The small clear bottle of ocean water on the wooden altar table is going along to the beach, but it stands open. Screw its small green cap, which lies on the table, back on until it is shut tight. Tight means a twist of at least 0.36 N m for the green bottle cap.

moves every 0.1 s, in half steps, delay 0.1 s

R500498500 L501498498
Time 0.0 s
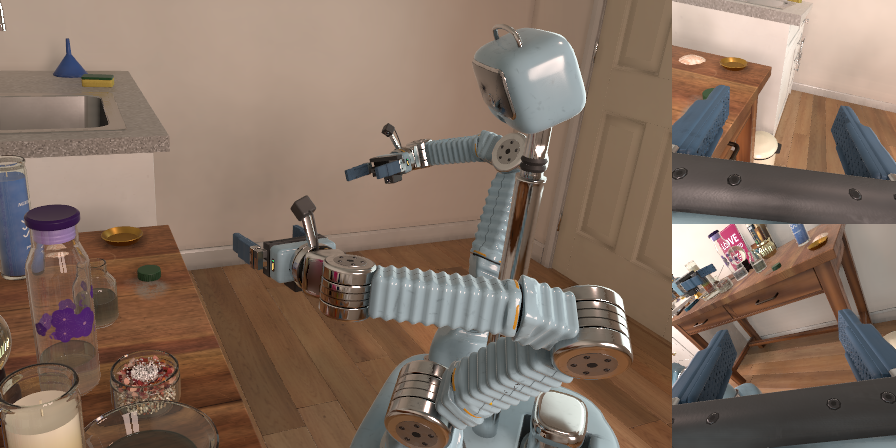C523 R522617614430507429434531568094e610595594 L479603478446509584584504554094e590607425

R500492500 L501492498
R501478498e500482500 L500478500e500482500
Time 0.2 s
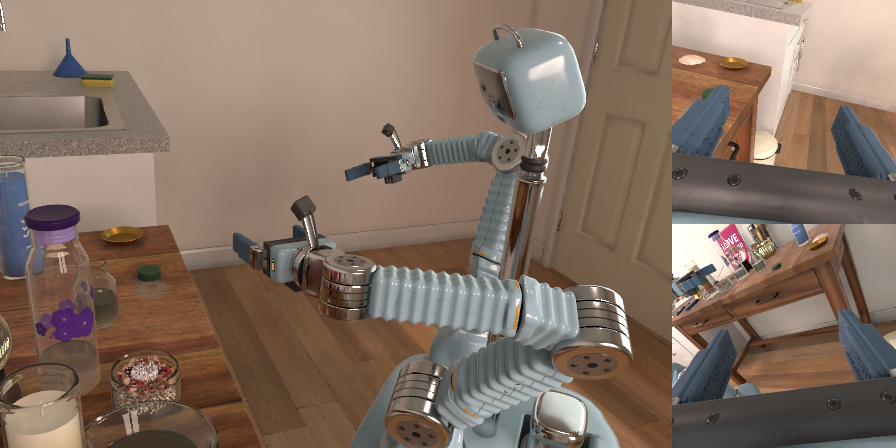C523 R522617614430507429434531568094e610595594 L479603478446509584584504554094e590607425

R501460498e503464500 L500462500e500464500
R501448498e503454500 L500448500e500452500
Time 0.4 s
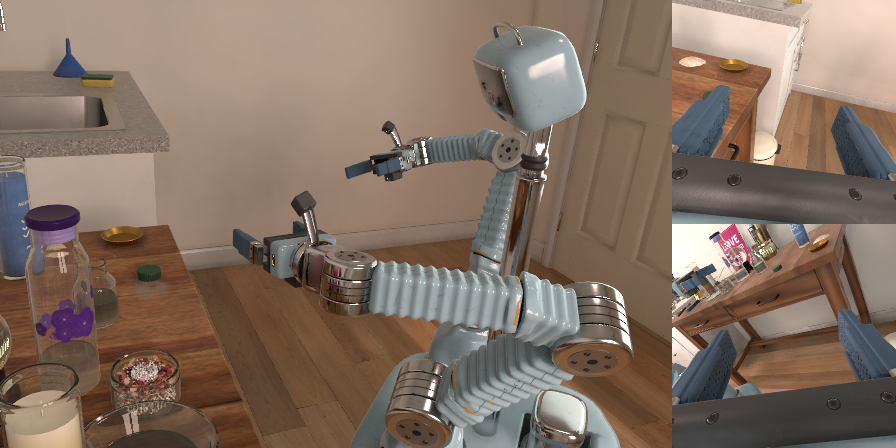C523 R522614614430507429434532568094e610594594 L479600478446509584584504554094e590606425

R501446498e503456500 L501446498e499454502
R500448500e500456500 L501450498e499456502
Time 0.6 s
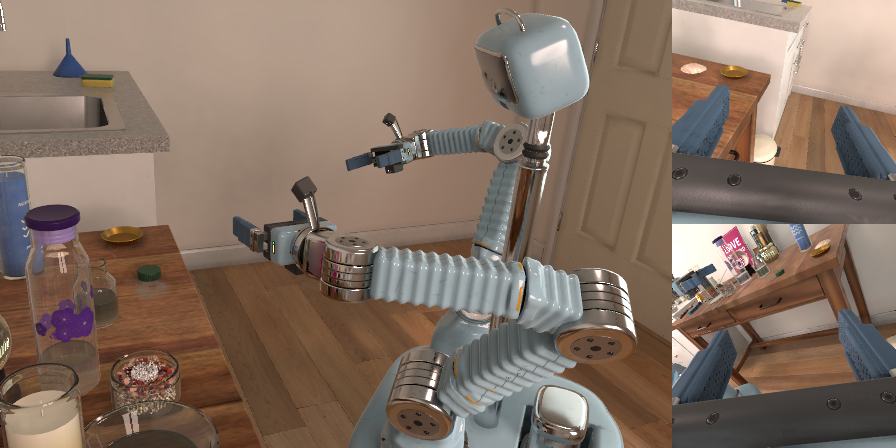C523 R522609614430507429434531568094e611589594 L479595478446509584584504554094e590601425

R500458500e497456500 L501458498e500458500
R500474500e496462502 L500474500e500466497
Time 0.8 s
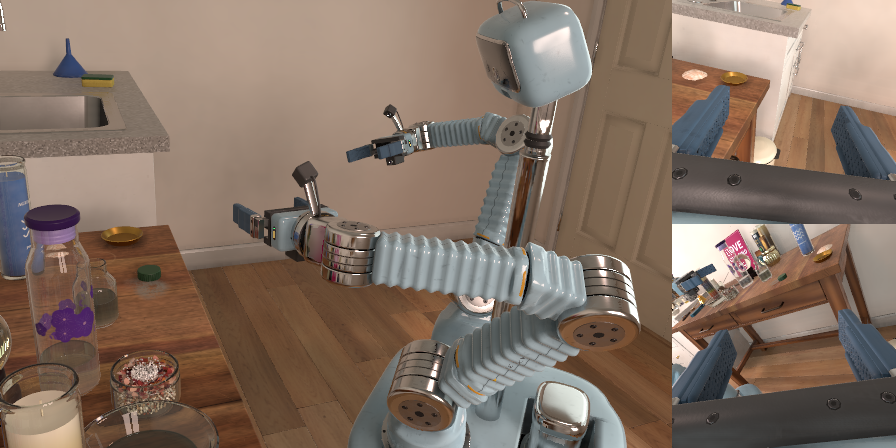C523 R522603614430507429434531568094e611582594 L479589478446509584584504554094e590594426

Re497480500
hold
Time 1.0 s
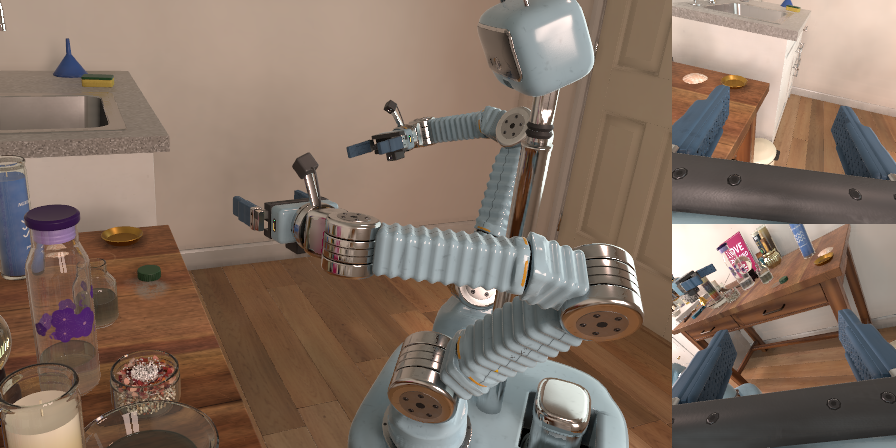C523 R522602614430507429434531568094e610580594 L479588478446509584584504554094e590592425

R501498498
hold
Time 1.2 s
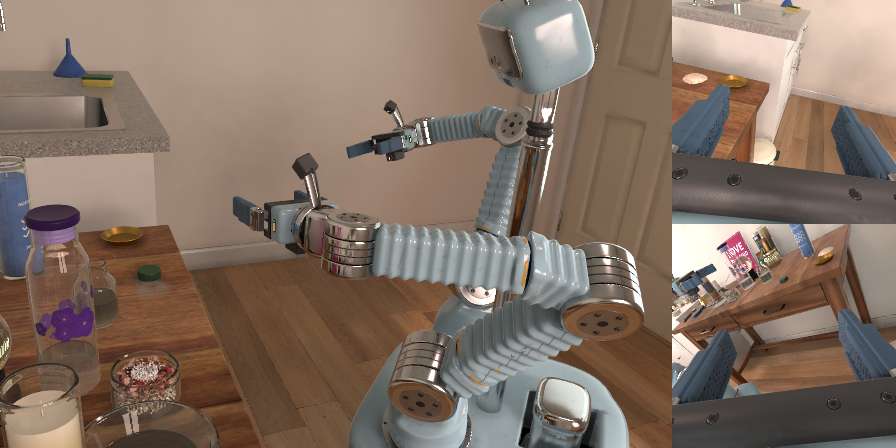C523 R522602614430507429434531568094e610580594 L479588478446509584584504554094e590592425

hold
R488500480502498501500 L488500506503506492500
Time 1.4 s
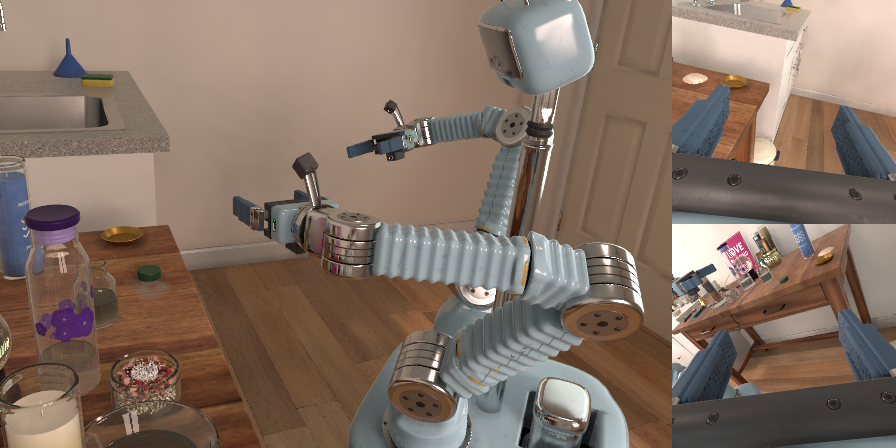C523 R522602614430507429434531568094e610580594 L479588478446509584584504554094e590592425

R472502455503498502500 L475504513507514485500
R449506422508496503500 L455510525509524476500
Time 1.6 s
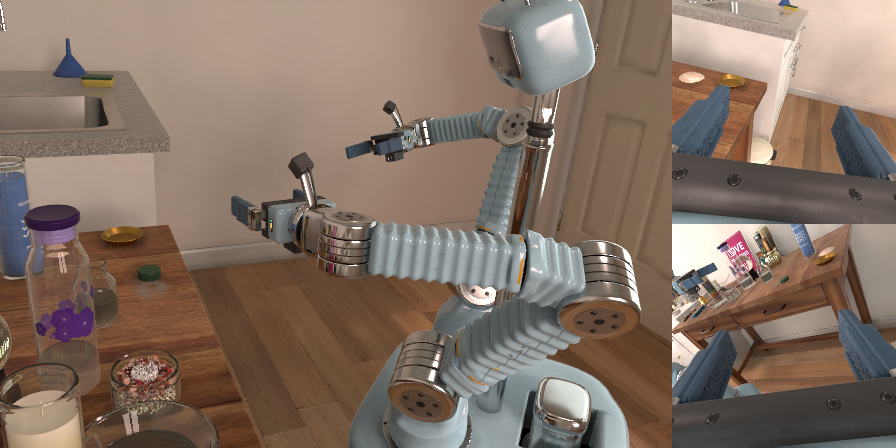C523 R521602612431507428433531568094e611580594 L478588479449510585586500551094e589591425

R435508401511494506500 L443514534508530471500
R425510385511494506500 L432520538502532468500
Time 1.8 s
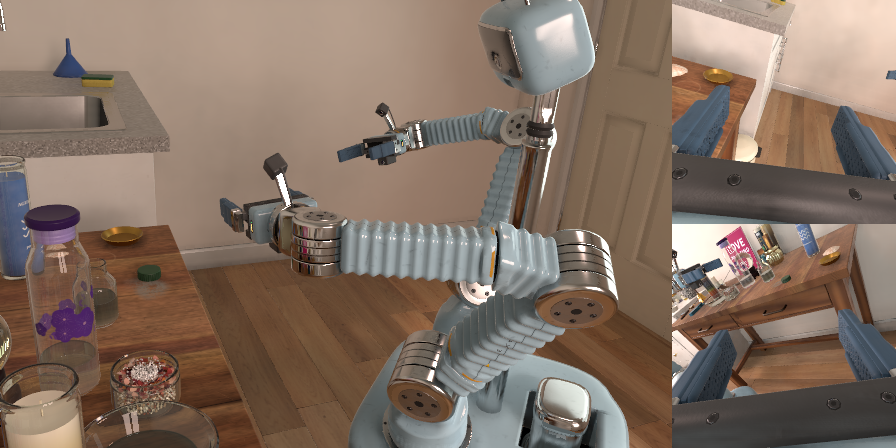C523 R515603603432508427432528567094e612580594 L473590482458511590590491543094e580588424

R423510381511494506500 L430524537494528472500
R426510381512494507500 L429528536484522478500
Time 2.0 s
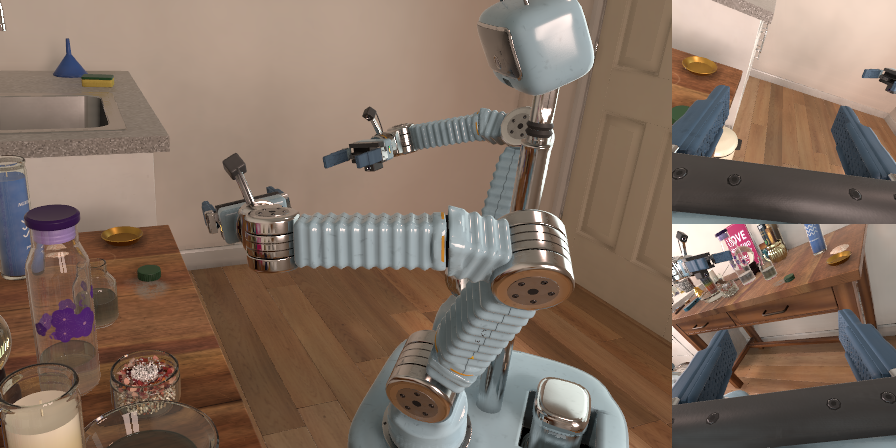C523 R507604591433509426429524567094e612580593 L466592486470516594592480533094e566582425

R424512380512494507500 L429532536476516479500
R424512380511494506500 L428538533466510481500
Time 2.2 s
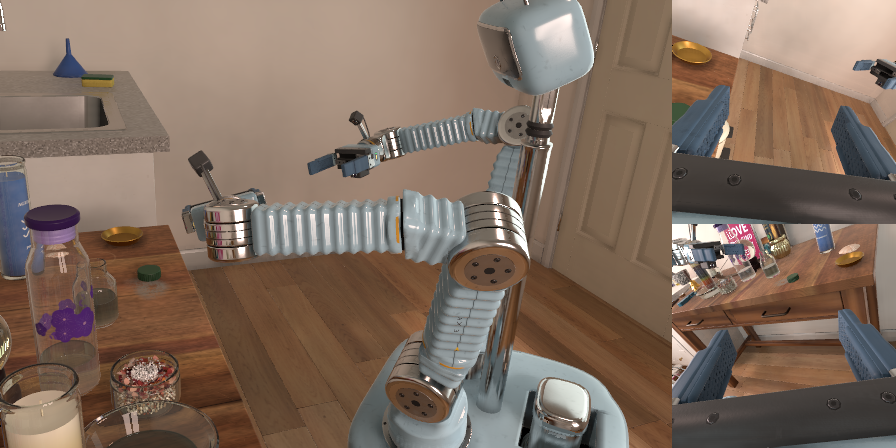C523 R497606576435511425427518566094e607579593 L456597490481527594593474527094e547577431

R424510380511492506500 L428540530458504485500
R424510380511492509500 L429544528450496486500
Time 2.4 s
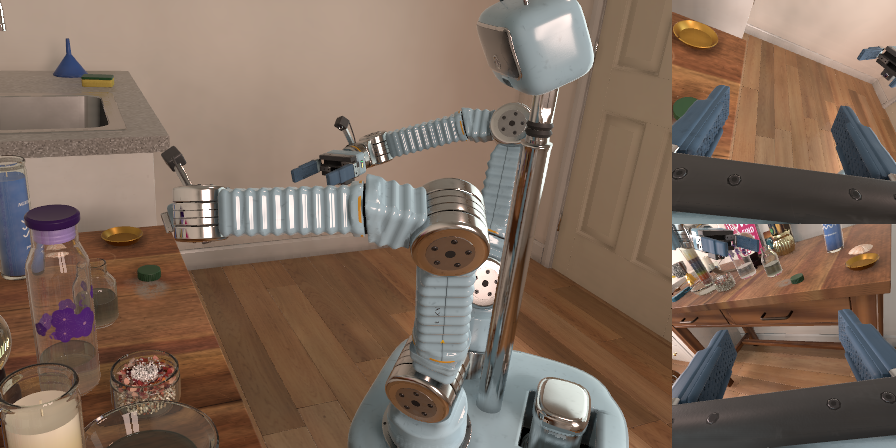C523 R489608564437513423424514564094e600577592 L449601494485542590592472528094e537576436

R424510380511494509500 L429548526443488488500
R424510380509494507500 L430552521435482489500
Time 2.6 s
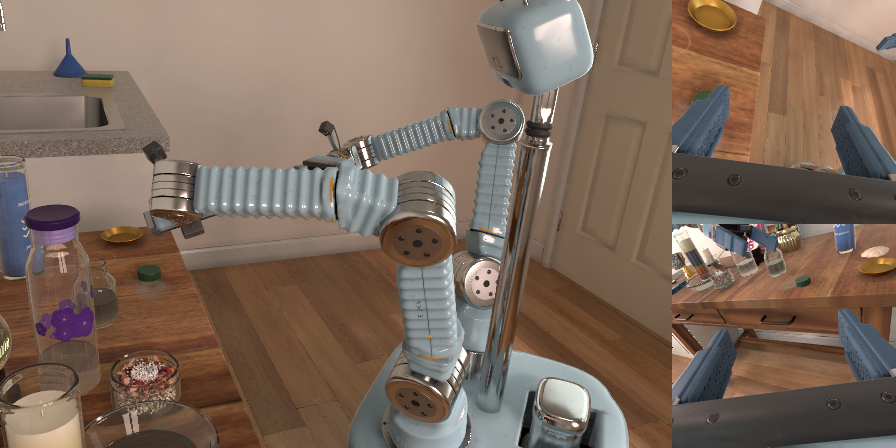C523 R483609554439514422423510563094e596576591 L443605496485555582590473534094e533576438

R426510384509494507500 L434550517432476490500
R431510393509494507500 L441544510434472494500
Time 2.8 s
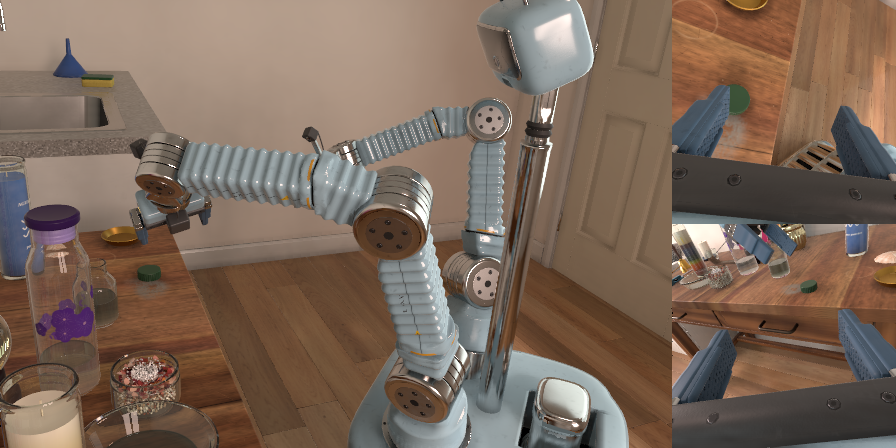C523 R475610542440516421421507561094e587574589 L436611498483573566587479545094e526576443

R442508406508494506500 L451536507440470496500
R459504432503496505500e444498464 L466524504454476497500
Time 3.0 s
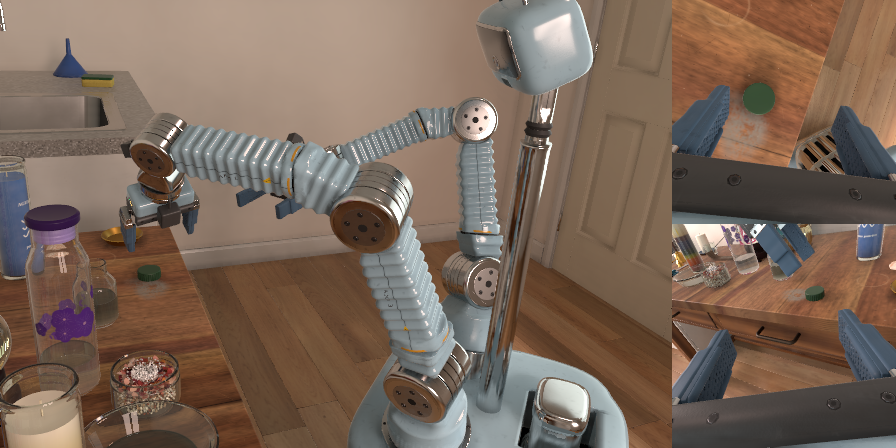C523 R467611531442517420419503559094e578574585 L429616499480587546581489557094e519577449

R473502453502498504500 L480514502468482498500
R487498477 L493504499484490500500
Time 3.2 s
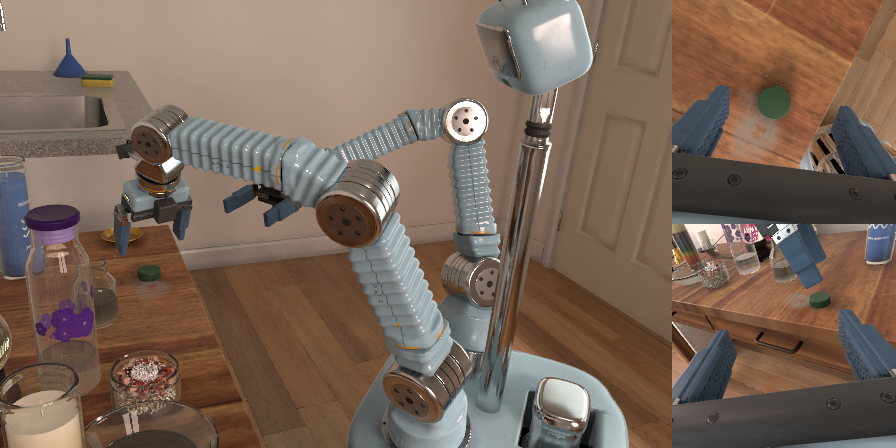C523 R463612525443517420419501558094e572573581 L426619499478593530576497565094e514578455

hold
hold
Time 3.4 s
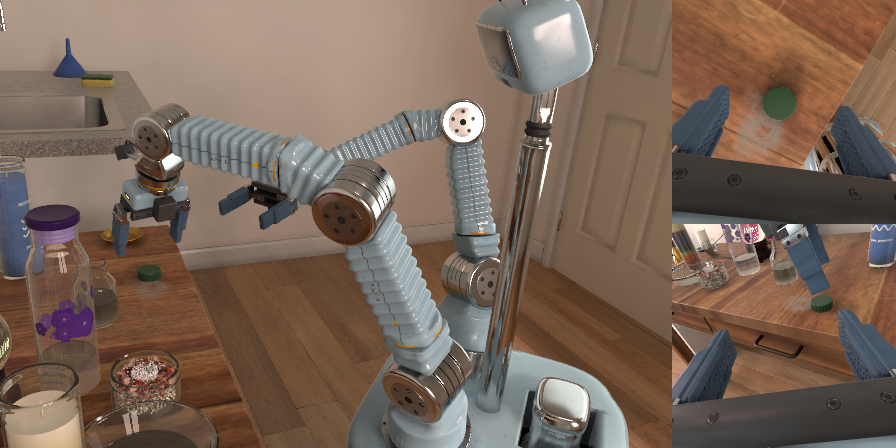C523 R462612523443517420419500558094e570573579 L425619499477594526574500567094e513578457

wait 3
R503494500
L504494501
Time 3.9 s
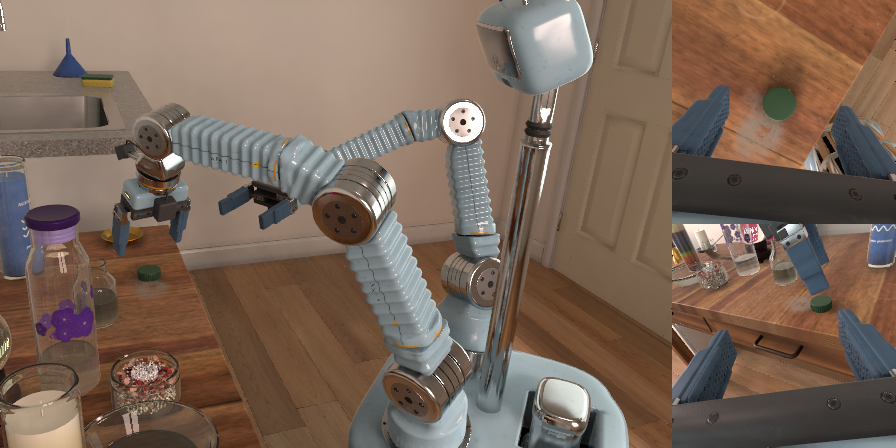C523 R462612523443517420419500558094e570573580 L425619499477594526574500567094e513578457

hold
R502496501
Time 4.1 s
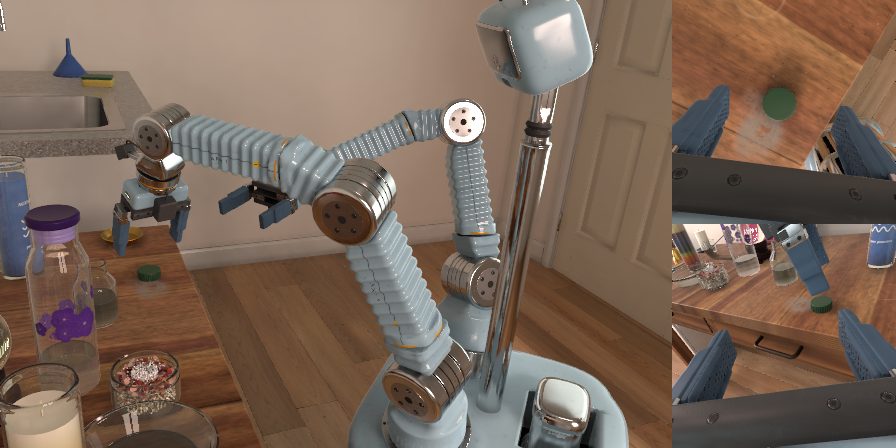C523 R462612523443517420419500558094e570573580 L426619499477594526574500567094e513578457

hold
hold
L499516502500500500468
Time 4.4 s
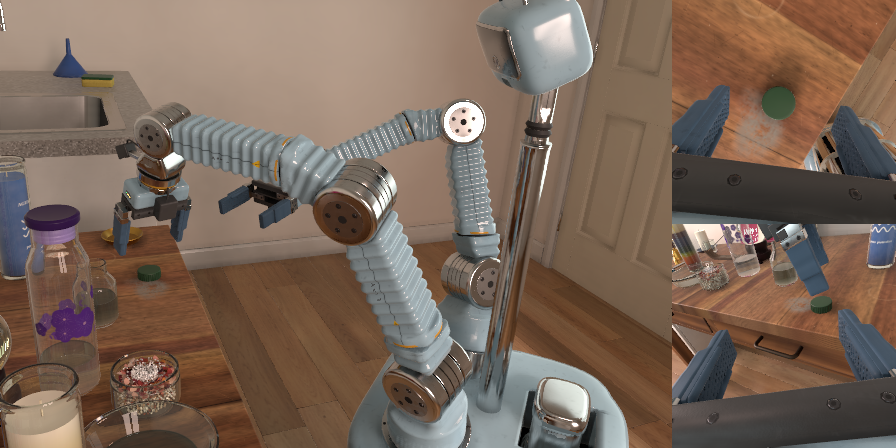C523 R462612523443517420419500558094e570573580 L426619499477594526574500567094e513578457

L493536505
L492552507
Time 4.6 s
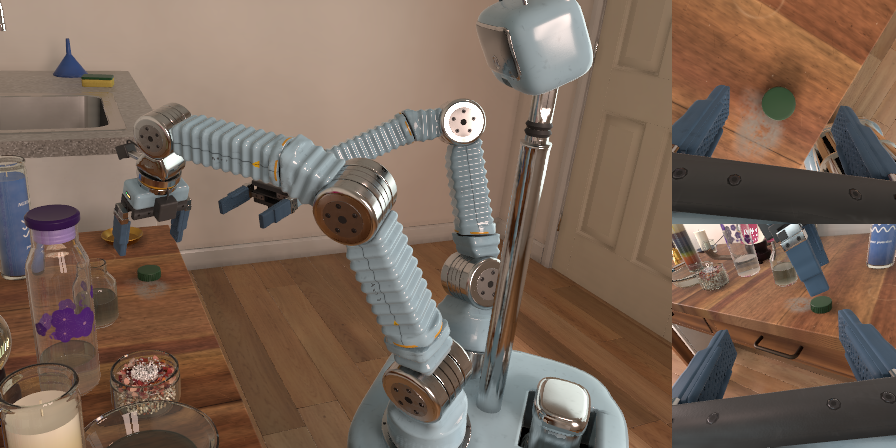C523 R462612523443517420419500558094e570573580 L426620500477594526574500567091e513578457

L491552508
L495542506
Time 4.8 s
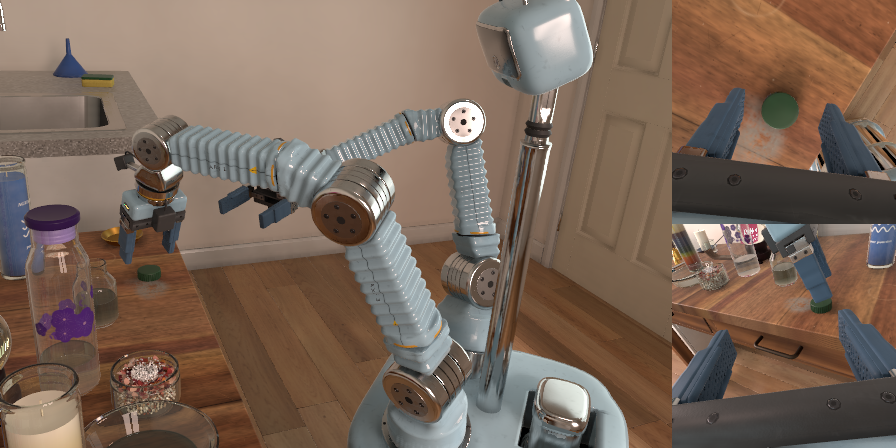C523 R462612523443517420419500558094e570573580 L424626500477594526574500567062e513578457

L496528505
L500512503
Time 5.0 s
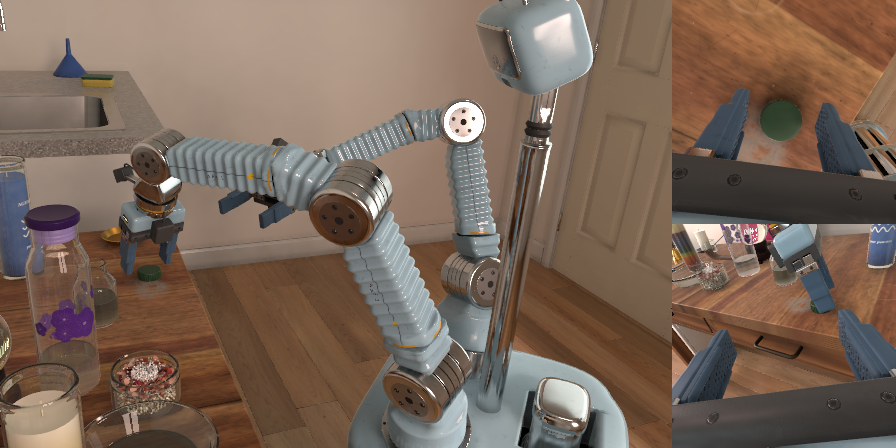C523 R462612523443517420419500558094e570573580 L423631501477594526574500567062e512578457

hold
hold
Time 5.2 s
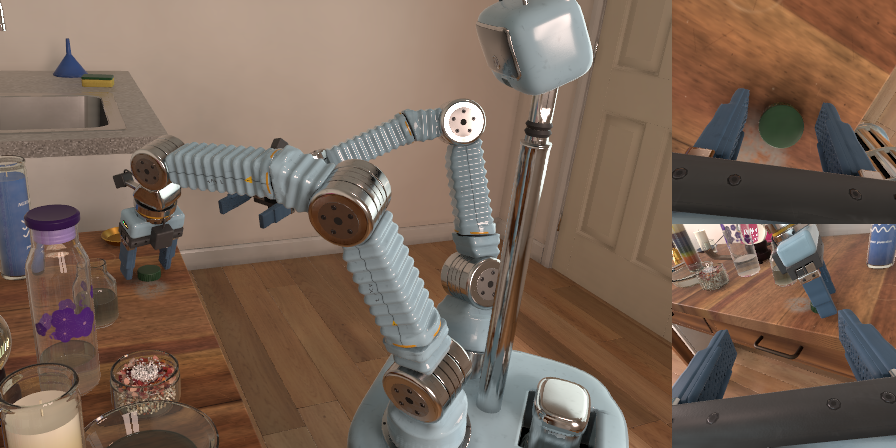C523 R462612523443517420419500558094e570573580 L423633501477594526574500567062e512579457

L503496500500500500460
L500496500500500500460
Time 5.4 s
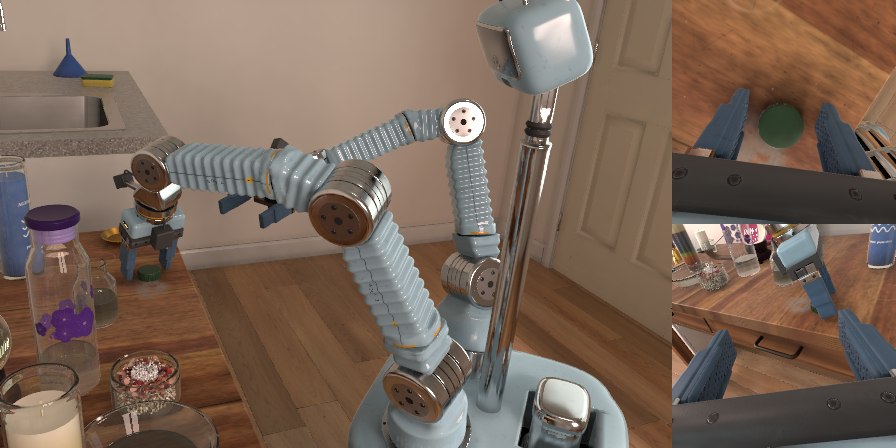C523 R462612523443517420419500558094e570573580 L423633501477594526574500567062e512579457

L500496500500500500460
L502498501500500500460
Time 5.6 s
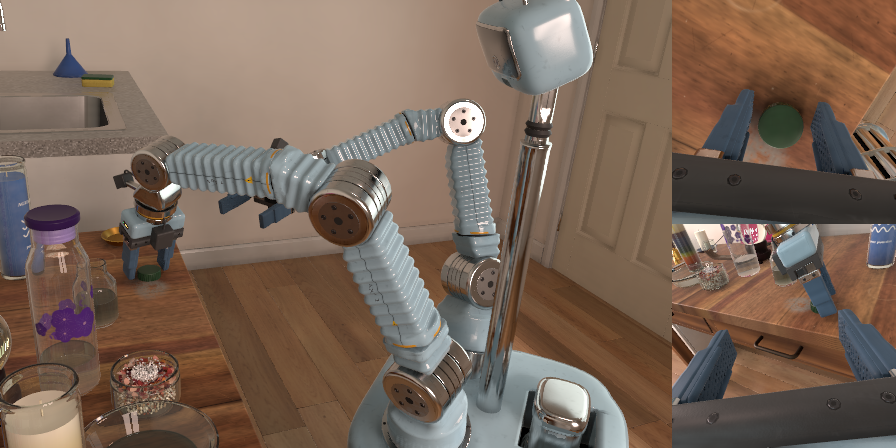C523 R462612523443517420419500558094e570573580 L423633501477594526574500567040e511579457

L503498500499500502490
L503498500499500502490
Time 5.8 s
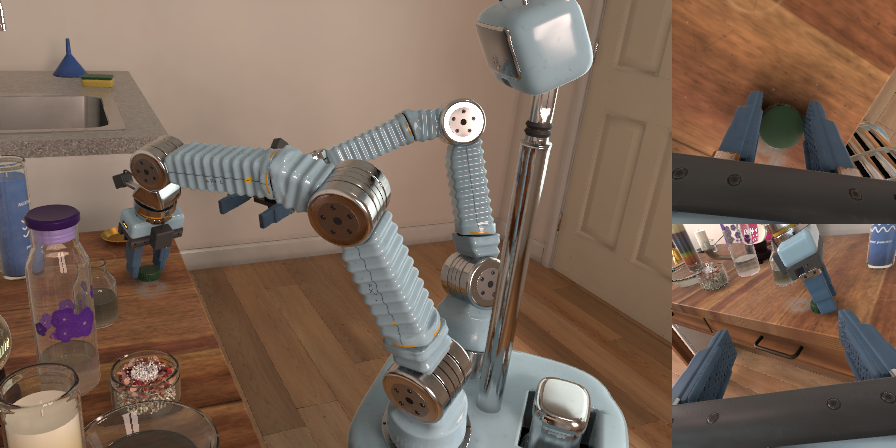C523 R462612523443517420419500558094e570573580 L423633501477594526574499567039e511579457

L503498500500500500490
hold
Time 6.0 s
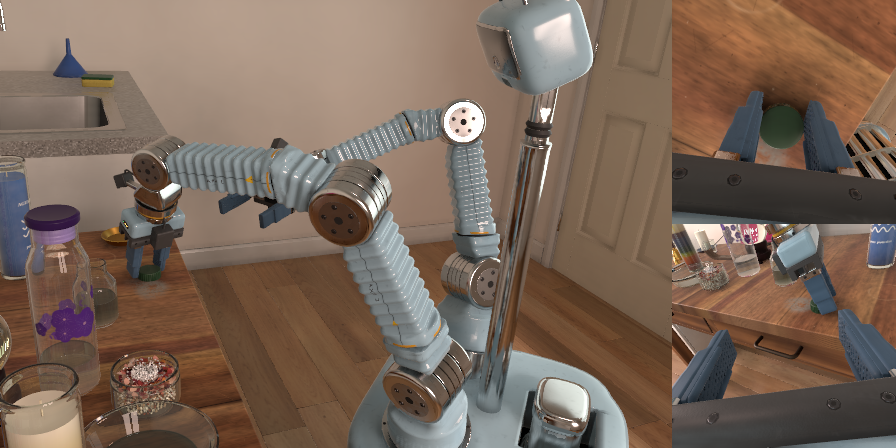C523 R462612523443517420419500558094e570573580 L423633501477594526574500567039e512578457

hold
hold
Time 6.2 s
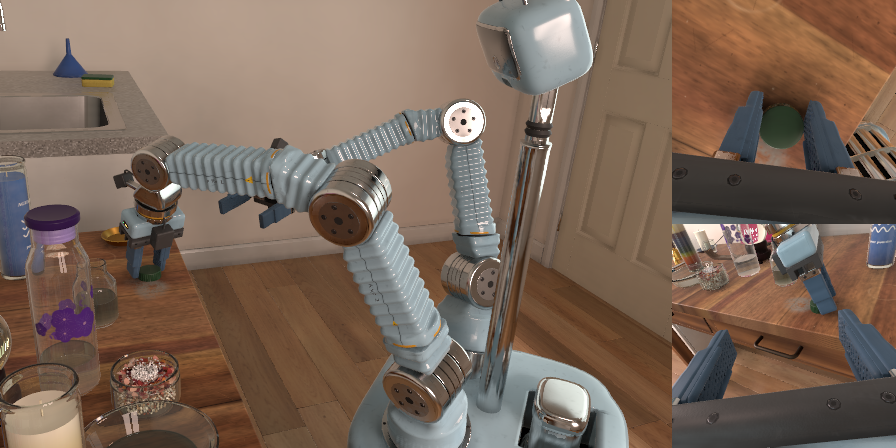C523 R462612523443517420419500558094e570573580 L423633501477594526574500567039e512579457

hold
R493500487 L501484498500498500500
R480504467 L501466496500494500500
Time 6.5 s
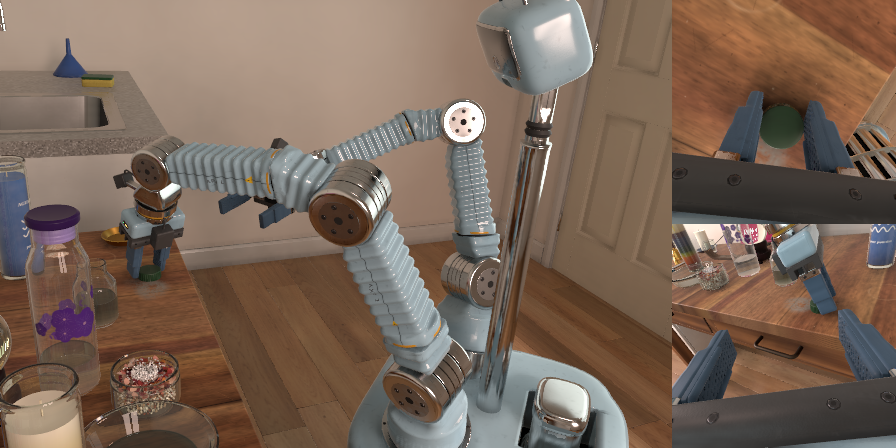C523 R462612523443517420419500558094e570573579 L423632501477594526574500567039e512579457

R463508443 L502442484500490500500
R451510426 L505424471498488499500
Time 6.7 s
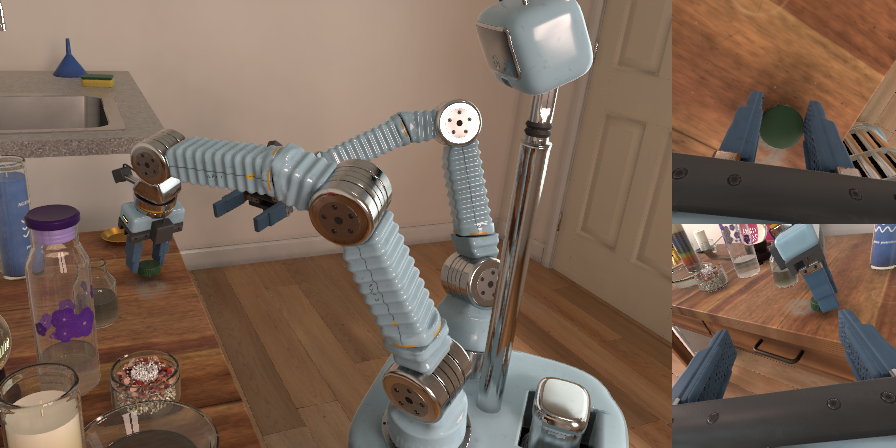C523 R459613519443517420419500558094e568574578 L423629501477594525572500569039e512578457

R443512414 L506418447498486499500
R439514412 L508424425500486500500
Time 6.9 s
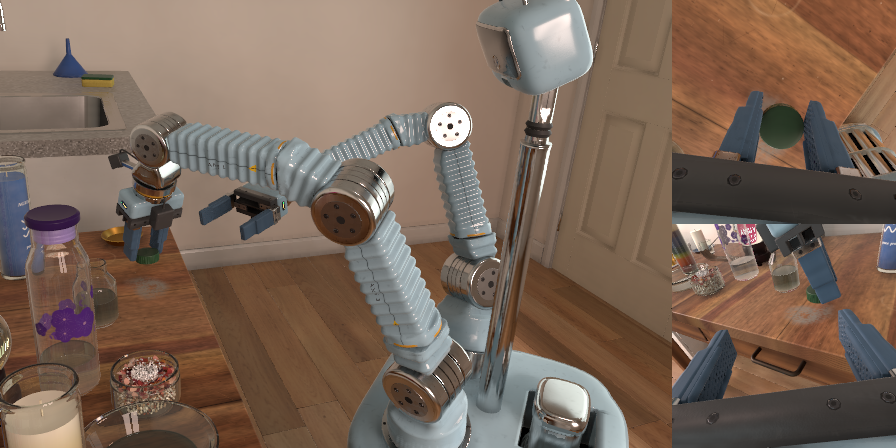C523 R453614511443517420418500558094e562574574 L424620497476594524569500572039e513578457

R439514412 L510436409500484500500
R441512410e433528437 L512448400500484500500
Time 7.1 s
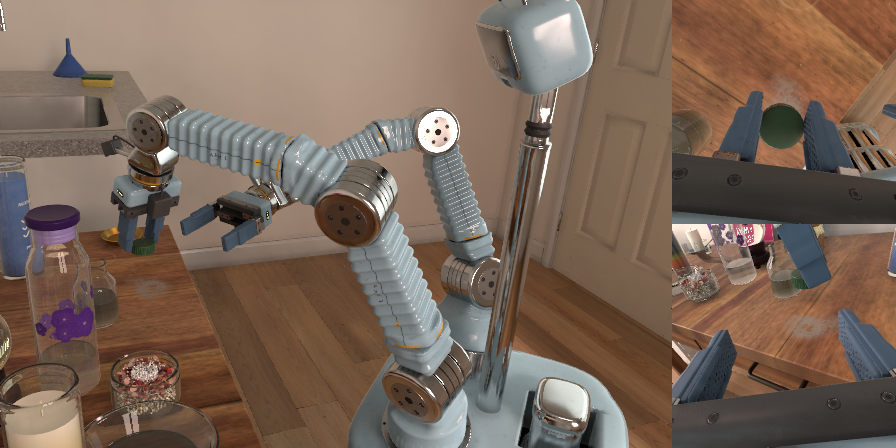C523 R447616502443518420418500558094e555576569 L424613488474594523565499576039e514578455

R443512414e438530436 L513460393497484500500
R448510424e445532444 L514470394499484502500
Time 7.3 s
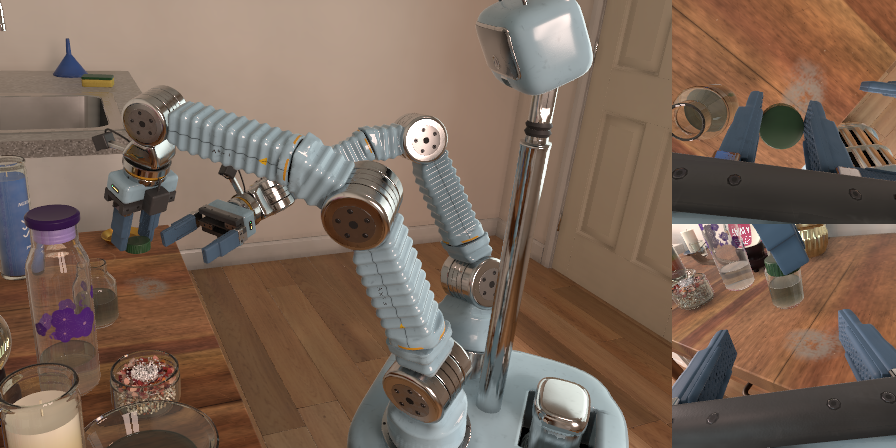C523 R440618492443518420418500558094e548579563 L425609478473594521561499579039e516577452

R459506442 L512476400500484500500
R474504462 L512482410500486500500
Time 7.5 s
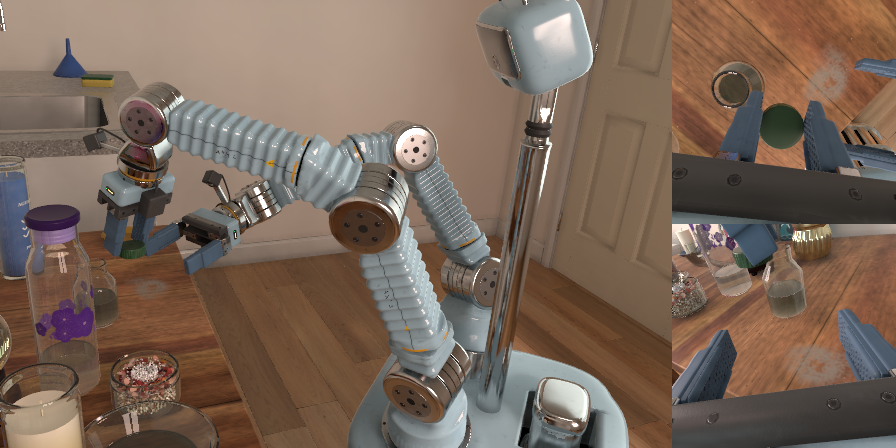C523 R434619483443518420418500558094e540584555 L427606464471594519555499584039e519577448

R488498483 L509488433498490499500
R498496493 L507492455500494500500
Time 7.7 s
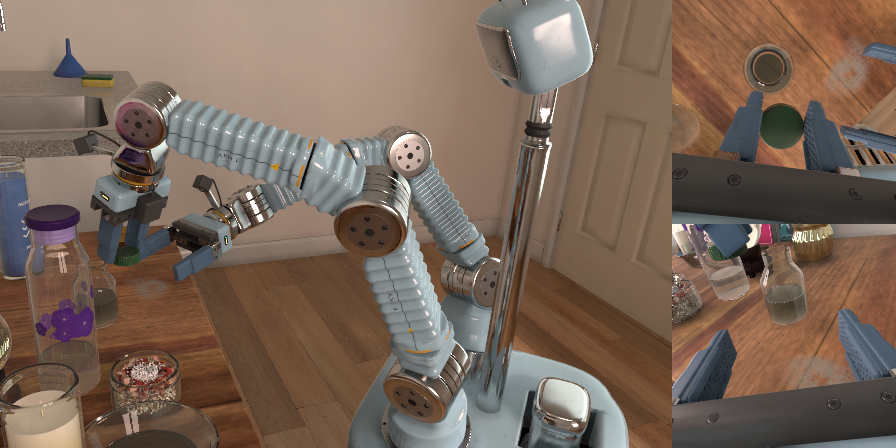C523 R433620481443518420418500558094e539585554 L427605458471594518552500585039e519577447

L503494480499496502500
L503496492
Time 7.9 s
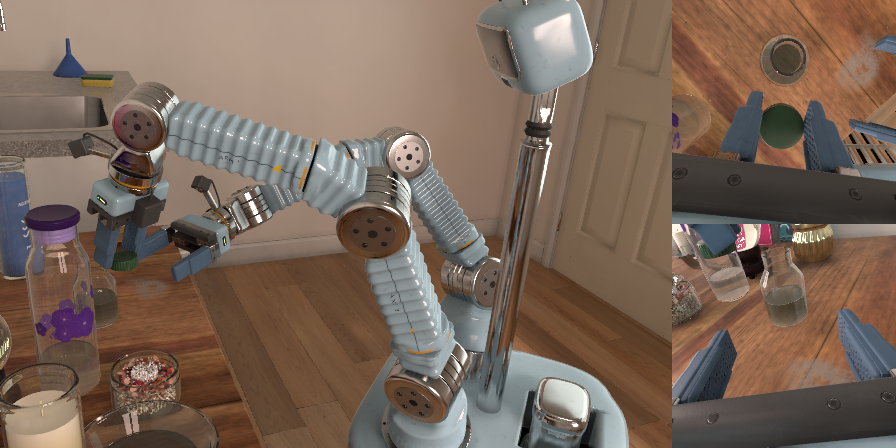C523 R432620481443517420419500558094e538585553 L427605454471594518551499586039e520577446

hold
hold
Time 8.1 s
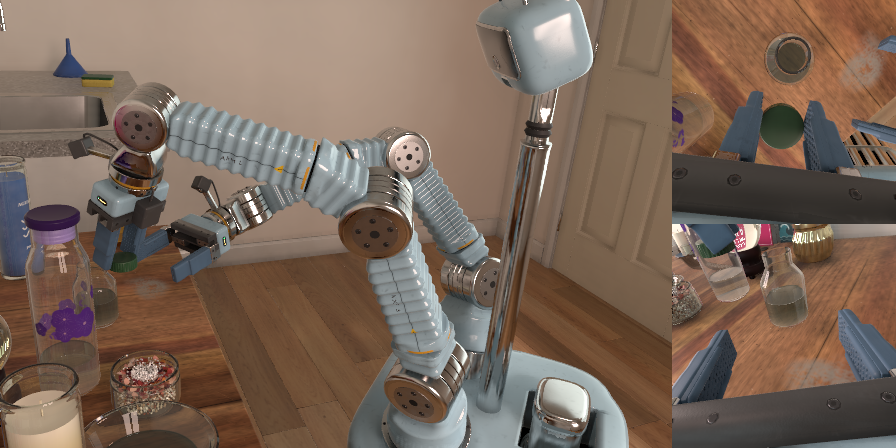C523 R432620481443517420419500558094e538585553 L428605453470594517550500587039e520577445

L491496508503500505500
L482494514507500511500
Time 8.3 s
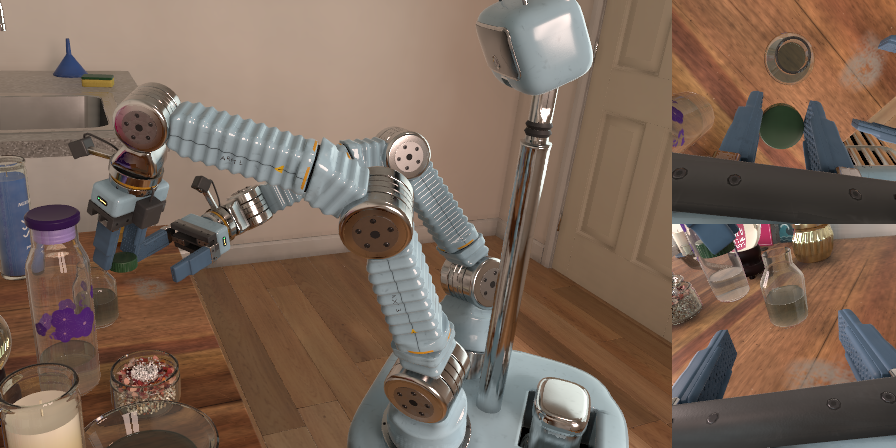C523 R432620481443517420419500558094e538585553 L427605453470594517550500587039e520577445

L471494521509500517500
L465494526511500521500
